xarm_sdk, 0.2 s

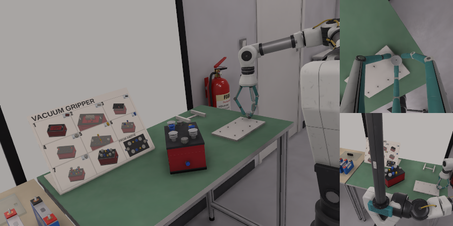R 521 -356 37, 0 0 -100, -92 -39 0, 34, tips 0 -24 198, 20 11 198, -20 12 199. Base. Camera -188 721 517, 74 -59 -33, -66 -74 -13
arm.set_servo_cartesian([521.2, -356.5, 37.4, -180.0, 0.0, -67.3])
arm.set_gripper_position(164)
arm.move_thumb(0.0, -24.3, 198.5)
arm.move_index(20.0, 11.3, 198.3)
arm.move_middle(-19.6, 11.5, 198.5)
base.move(0.0, 0.0, 0.0)

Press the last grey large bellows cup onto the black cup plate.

arm.set_servo_cartesian([521.2, -356.5, 36.6, -179.9, 0.0, -67.3])
arm.set_gripper_position(218)
arm.move_thumb(0.0, -29.0, 200.1)
arm.move_index(25.1, 14.0, 199.8)
arm.move_middle(-25.1, 14.2, 200.0)
base.move(0.0, 0.1, 0.0)
